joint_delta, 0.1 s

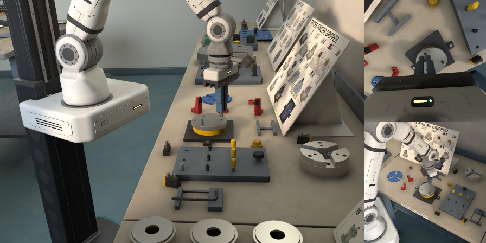R joints -16 24 120 0 36 19, 489 120 79, 0 0 -100, -5 -100 0, 7. Torso joints 524. Base. Camera 981 -771 468, -53 75 -39, 83 56 -5

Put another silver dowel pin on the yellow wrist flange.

R500506501502493498493
